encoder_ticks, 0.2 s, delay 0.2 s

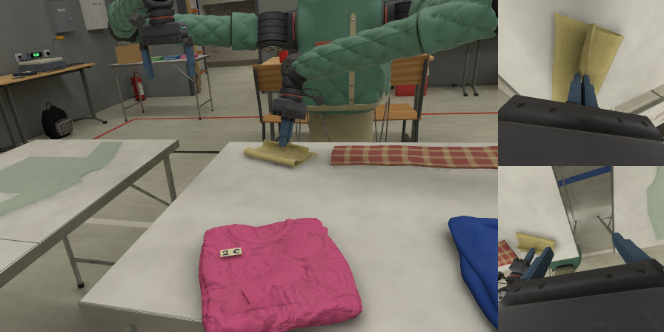R joints 113 73 -97 120 -77 99 -132, 617 -409 986, 0 0 -100, 0 -100 0, 110. L joints 95 16 -105 129 -116 76 2, 517 -138 758, 31 -16 -94, 84 -42 35, 4. Torso joints 494. Camera 1481 53 1100, -88 -28 -38, -26 96 -9
3330,2876,941,3417,1169,3172,548,110,3132,2231,848,3516,724,2908,2069,4,494

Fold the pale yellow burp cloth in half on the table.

3327,2877,940,3418,1167,3170,547,110,3122,2235,821,3588,629,2936,2151,0,496
